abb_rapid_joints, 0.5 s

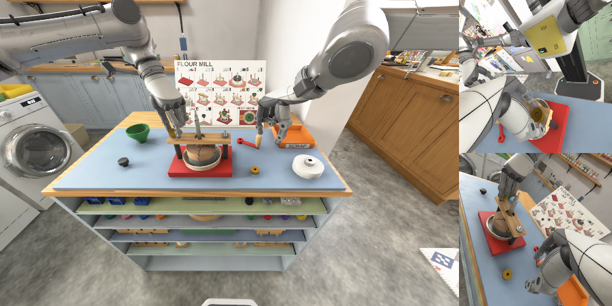R joints 114 74 -86 117 -81 57 -143, 499 -100 153, 0 0 -100, 82 57 0, 27, tips 14 20 134, 16 81 136, 7 47 80, -11 43 71. L joints 102 67 -74 98 148 -89 -74, 533 177 144, 0 0 -100, 66 75 0, 22, tips 14 -24 134, 16 -78 135, 7 -47 80, -11 -43 71. Torso joints 552. Camera 141 2 381, 77 1 -63, 2 -100 0
T_ROB_R: MoveAbsJ [114.1,73.7,-86.4,117.3,-80.6,57.3,-143.4], vmax, fine, tool0;
T_ROB_R: g_MoveTo 27.4;
T_ROB_R: Set_thumb [13.6,20.3,134.1];
T_ROB_R: Set_index [16.3,81.0,135.7];
T_ROB_R: Set_middle [6.9,46.8,79.7];
T_ROB_R: Set_ring [-10.7,43.3,71.3];
T_ROB_L: MoveAbsJ [101.7,66.6,-74.5,98.3,148.0,-88.8,-73.7], vmax, fine, tool0;
T_ROB_L: g_MoveTo 22.0;
T_ROB_L: Set_thumb [14.3,-24.4,134.0];
T_ROB_L: Set_index [16.0,-78.0,135.4];
T_ROB_L: Set_middle [7.0,-47.1,80.2];
T_ROB_L: Set_ring [-10.7,-43.1,71.1];
Set_torso [551.7];

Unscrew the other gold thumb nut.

T_ROB_R: g_MoveTo 27.9;
T_ROB_R: Set_thumb [13.9,20.3,134.1];
T_ROB_R: Set_index [16.2,80.7,135.7];
T_ROB_R: Set_middle [6.9,46.9,79.2];
T_ROB_R: Set_ring [-10.7,43.2,70.7];
T_ROB_L: g_MoveTo 0.0;
T_ROB_L: Set_thumb [15.3,-34.2,132.7];
T_ROB_L: Set_index [17.1,-65.8,133.9];
T_ROB_L: Set_middle [7.0,-47.1,78.2];
T_ROB_L: Set_ring [-10.7,-43.6,70.1];
